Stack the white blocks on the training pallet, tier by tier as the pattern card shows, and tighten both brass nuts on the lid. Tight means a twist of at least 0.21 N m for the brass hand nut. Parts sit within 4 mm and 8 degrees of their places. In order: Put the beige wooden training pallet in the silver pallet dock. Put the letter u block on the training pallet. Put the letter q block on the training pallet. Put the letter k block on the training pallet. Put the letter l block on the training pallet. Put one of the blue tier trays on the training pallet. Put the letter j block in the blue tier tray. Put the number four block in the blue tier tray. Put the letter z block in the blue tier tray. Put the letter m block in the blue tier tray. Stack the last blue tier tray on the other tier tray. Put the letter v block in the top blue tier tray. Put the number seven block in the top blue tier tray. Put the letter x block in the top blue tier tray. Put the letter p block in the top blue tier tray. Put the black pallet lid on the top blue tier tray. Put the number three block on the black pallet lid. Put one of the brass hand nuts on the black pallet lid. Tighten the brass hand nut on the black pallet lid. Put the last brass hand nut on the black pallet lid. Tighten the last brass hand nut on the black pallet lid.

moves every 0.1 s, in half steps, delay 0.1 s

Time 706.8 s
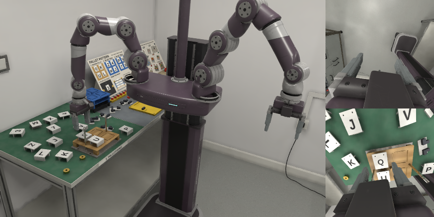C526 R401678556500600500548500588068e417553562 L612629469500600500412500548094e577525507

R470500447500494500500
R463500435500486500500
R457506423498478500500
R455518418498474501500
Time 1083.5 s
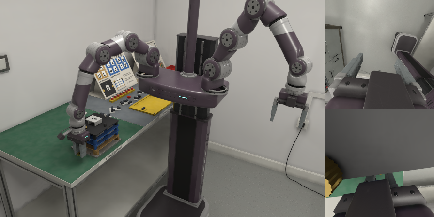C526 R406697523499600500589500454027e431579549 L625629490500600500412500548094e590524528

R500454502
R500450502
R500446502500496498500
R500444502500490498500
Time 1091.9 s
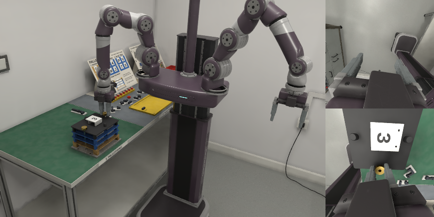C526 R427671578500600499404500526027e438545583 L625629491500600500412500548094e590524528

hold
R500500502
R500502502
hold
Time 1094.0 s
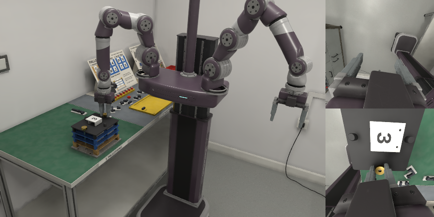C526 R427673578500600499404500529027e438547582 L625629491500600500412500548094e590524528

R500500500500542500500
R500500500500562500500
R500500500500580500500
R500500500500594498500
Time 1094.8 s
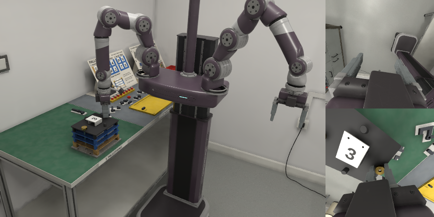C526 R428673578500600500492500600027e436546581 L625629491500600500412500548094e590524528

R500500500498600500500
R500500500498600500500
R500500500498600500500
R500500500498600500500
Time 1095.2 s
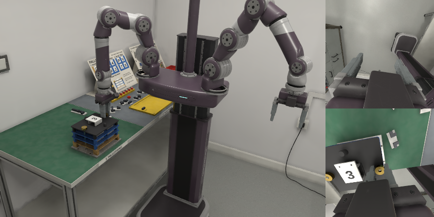C526 R428673578500600500555500584027e436547582 L625629491500600500412500548094e590524528

R500500500500600500500
R500500500500600498500
R500500500498600500500
R500500500498600500500
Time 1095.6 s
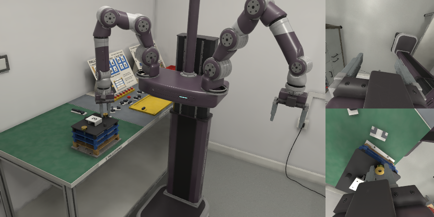C526 R428673578500600500597500523027e435547581 L625629491500600500412500548094e590524528

R500500500500600500500
R500500500500600500500
R500500500500590500500
R500500500500576500500
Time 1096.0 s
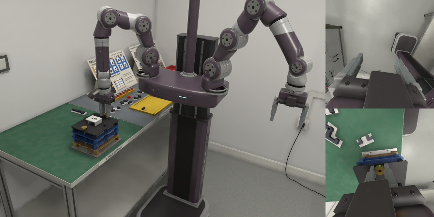C526 R428673578500600500587500450027e436547582 L625629491500600500412500548094e590524528

R500500500500558500500
R500500500500540500500
R500500500498520500500
hold
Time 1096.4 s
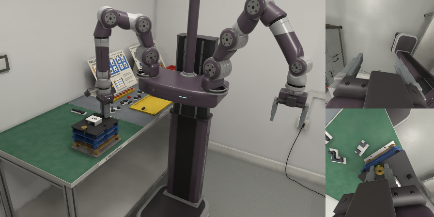C526 R428673578500600500561500421027e436547582 L625629491500600500412500548094e590524528

R500500500500500500500
hold
R500502500500500500514
R500502500500500500511
hold
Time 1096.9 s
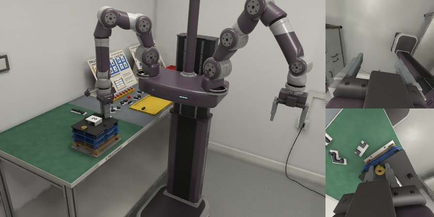C526 R428673578500600500560500420041e436547582 L625629491500600500412500548094e590524528

hold
R500498502
R500498502500490500500
R500498502500476500500
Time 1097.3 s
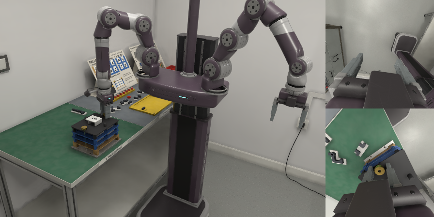C526 R428673578500600500561500421038e436547582 L625629491500600500412500548094e590524528

R500500502500456500500
R500500502500438500500
R500500500500420500500
R500498500500406500500
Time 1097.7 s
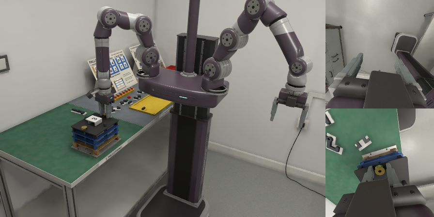C526 R428673578500600500586500449038e436547582 L625629491500600500412500548094e590524528

R500498502500400500500
R500500502500400500500
R500500502500400500500
R500500500500398500500
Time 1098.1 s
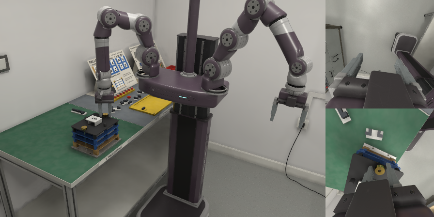C526 R428673578500600500595500530038e436547582 L625629491500600500412500548094e590524528

R500500500500398500500
R500500502500400500500
R500500502500400500500
R500500502500398500500
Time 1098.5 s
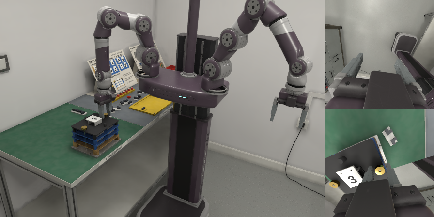C526 R428673578500600500556500583038e436547582 L625629491500600500412500548094e590524528

R500498502500398500500
R500498502500398500500
R500500500500400500500
R500500500500400500500
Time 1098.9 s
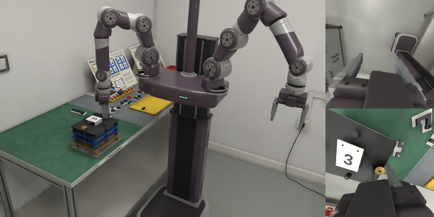C526 R428673578500600499473501596038e436547582 L625629491500600500412500548094e590524528

R500500502500400502500
R500500502500398502500
R500498502500398500500
R501498502502400500500
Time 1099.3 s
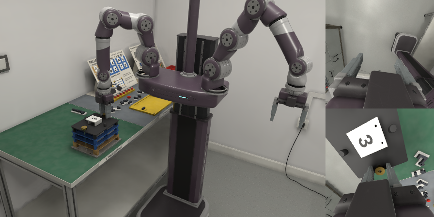C526 R428673578500600499419500559038e438547583 L625629491500600500412500548094e590524528

R500500502500400500500e504500501
R500502500500398500500
R500500500500398500500e511502505 Le500500502
R500498502500398500500
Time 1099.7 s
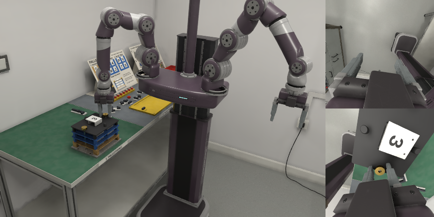C526 R428673578500600500401500486038e439548583 L625629490500600500412500548094e590525528

R500498502500398502500e511502505 Le500498498
R500500502500398502500
R500500500500398500500e509502504 Le500498500
R500500502500398500500
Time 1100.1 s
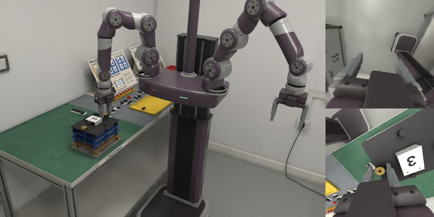C526 R428673578500600500438499422038e441548584 L625629491500600500412500548094e590524528

R500498502500398500500
R500498502500400500500
R500500500500424500500
R500500500500456500500
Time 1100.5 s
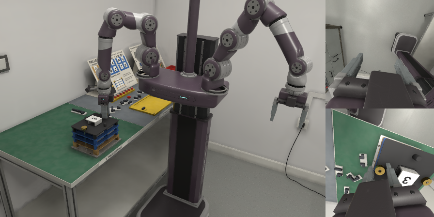C526 R428673578500600500512500401038e443548585 L625629491500600500412500548094e590524528

R500500502500476500500
R497498503500480500500e474492489 Le500498500
R498498501500480500500e439486472 Le500498502
R500502500500478500500
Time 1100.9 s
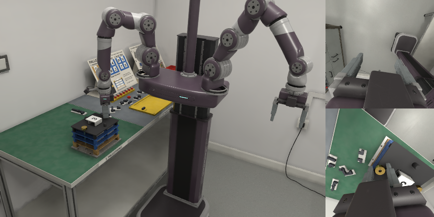C526 R428673578500600500527500404038e441548584 L625629491500600500412500548094e590524528

R500504500498478500500
R502500500498480500500
R500498500500480500500
R500500502500466500500
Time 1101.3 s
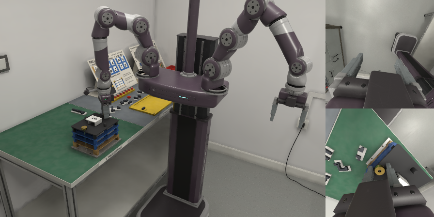C526 R428673578500600500542499409038e433547581 L625629490500600500412500548094e590524528

R500498502500436502500
R500498502500414502500
R500500500500416500500
R500500500500430500500
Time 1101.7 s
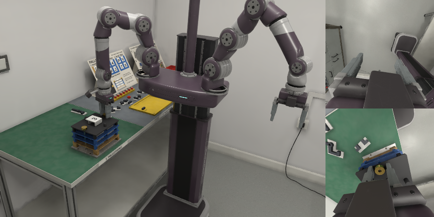C526 R428673578499600500580500440038e436547582 L625629491500600500412500548094e590524528

R500500502500450500500
R500500502500470500500
R500500502500486500500
hold
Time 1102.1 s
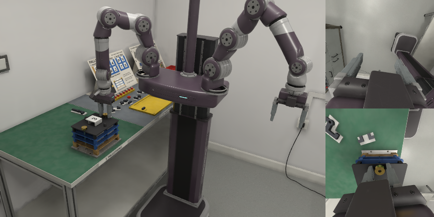C526 R428674578500600500595500470038e436547582 L625629491500600500412500548094e590524528

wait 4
R500500500
hold
hold
hold
R500500502500500500462
hold
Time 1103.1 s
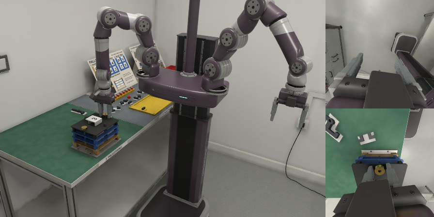C526 R428674577500600500595500470038e436547581 L625629491500600500412500548094e590524528

R498498501
hold
hold
hold
hold
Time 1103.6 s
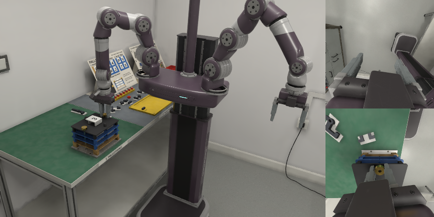C526 R428674578500600500595500470027e436547582 L625629491500600500412500548094e590524528

hold
R500498502500512500500
R500498502500526500500
R500498502500546500500
R500498502500562500500
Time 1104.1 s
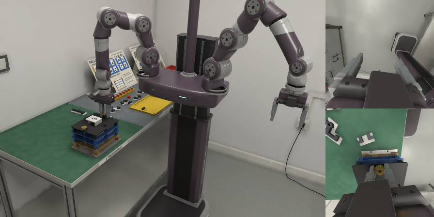C526 R428674578500600500590500457027e436547581 L625629491500600500412500548094e590524528

R500498502500578500500
R500498502500590500500
R500498502498596500500
R500498502498596500500
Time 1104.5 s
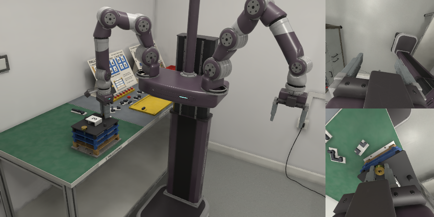C526 R427674578500600500549500413027e435547582 L625629491500600500412500548094e590524528

R500498502500596500500
R500498502500596500500
R500498500500596498500
R500498500500596498500
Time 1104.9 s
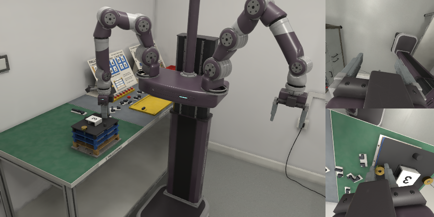C526 R427674578499600499488499401027e436547582 L625629491500600500412500548094e590524528

R500498500500596500500
R500498500500596500500
R500498500500596500500e489498495 Le498500500
R500498500498596500500e482498491 Le498500500
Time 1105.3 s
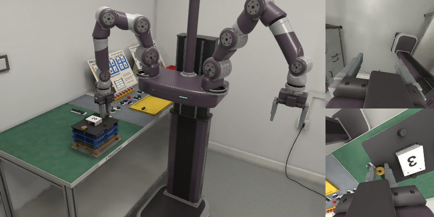C526 R427674578500600500425500434027e434547581 L625629491500600500412500548094e590524528

R500498500498596500500
R498498500500596500500
R498498500500596500500e493498496 Le500500500
R498498500498598500500
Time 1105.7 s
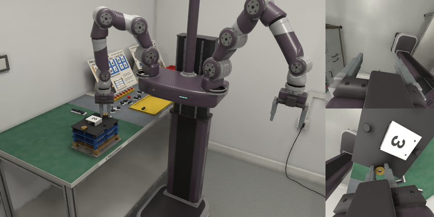C526 R427674578500600500400500500027e432547580 L625629491500600500412500548094e590524528

R498498500498598500500
R498498500500596500500
R498498500500596500500
R498498500498598500500
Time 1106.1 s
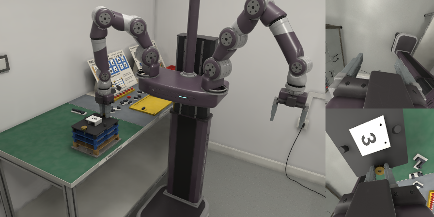C526 R428674578500600500425500566027e430547579 L625629491500600500412500548094e590524528

R498498500498598500500
R498498500500598500500
R498498500500598500500
R498498500498598500500e492498498 Le498500500
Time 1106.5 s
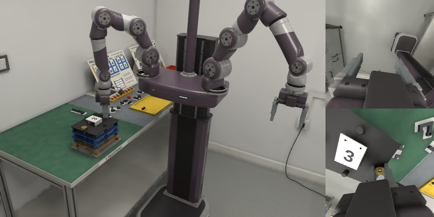C526 R428674578500600500488500599027e430547579 L625629491500600500412500548094e590524528

R498498501500596500500
R498498501500596500500
R498498501500598500500
R498498501500598500500
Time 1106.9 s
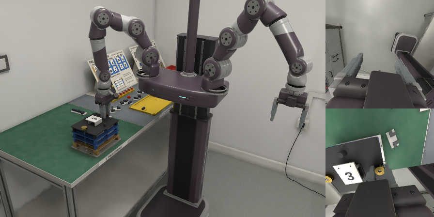C526 R428674578500600500557500582027e429547579 L625629490500600500412500548094e590524528

R498498501500596500500
R498498501500598500500
R498498501500598500500
R498498501500596500500
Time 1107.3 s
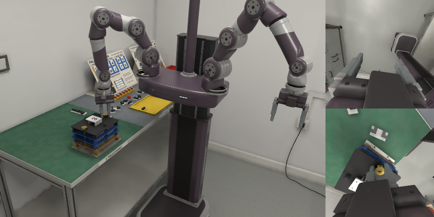C526 R428674578500600500597500523027e429547579 L625629491500600500412500548094e590524528

R498498501500598500500e493498496 Le498500500
R500498502500596500500
R500498502500586500500
R500498502500572500500
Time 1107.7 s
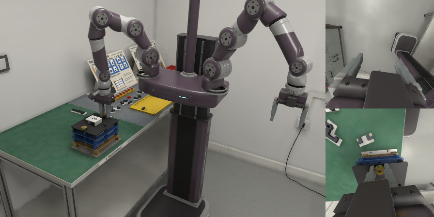C526 R428674578500600500589500454027e427547578 L625629491500600500412500548094e590524528

R500498502500552500500
R500498502500534500500
R500498502500518500500
hold
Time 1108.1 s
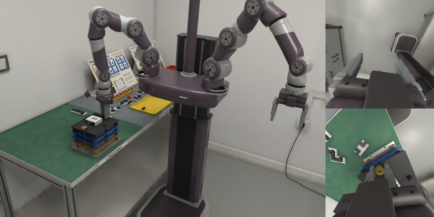C526 R427674578500600500562500422027e427547578 L625629491500600500412500548094e590524528

hold
R500498502500500500514
R500498502500500500511
hold
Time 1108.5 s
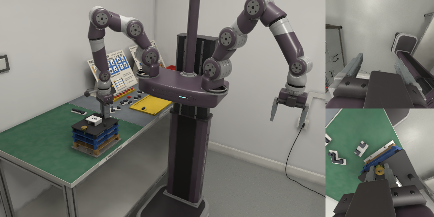C526 R427674578500600500560500420041e427547578 L625629490500600500412500548094e590524528

hold
R500498500500498500500
R500498500500488500500
R500498500500472500500
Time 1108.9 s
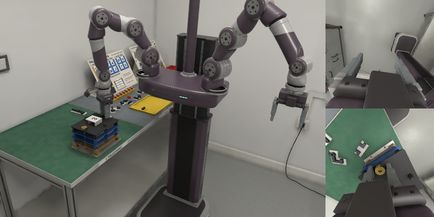C526 R427674578500600500561500420038e428547578 L625629491500600500412500548094e590524528

R500500502500452500500
R500500502500436500500
R500500502500418500500
R502500500500404500500
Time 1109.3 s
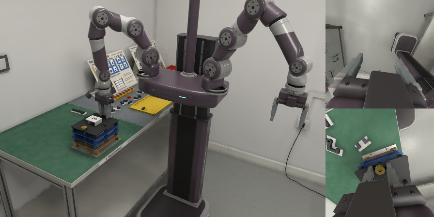C526 R427674578500600500587500451038e428547578 L625629491500600500412500548094e590524528

R502498500500398500500
R500498502500398500500
R498500501500398500500
R500500502500398500500
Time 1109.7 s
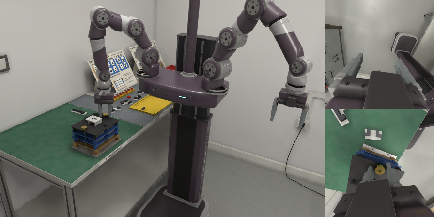C526 R428674578500600500599500515038e428546578 L625629491500600500412500548094e590524528

R500498502500396500500
R500498502500398500500
R500500502500398500500
R500500500500398500500
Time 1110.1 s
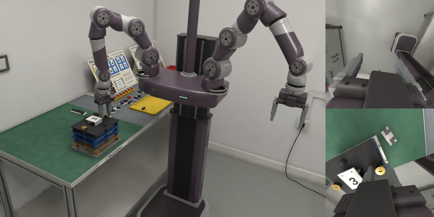C526 R427674578500600500561500579038e429546578 L625629491500600500412500548094e590524528

R500498500500398500500
R501498502500396500500
R500500502500398500500
R500500502500398500500
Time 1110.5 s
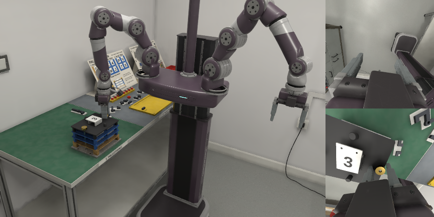C526 R428674578500600500488500599038e429546579 L625629491500600500412500548094e590524528

R500498502500398500500
R500498502500398500500
R500500500500398500500
R500500500500398500500
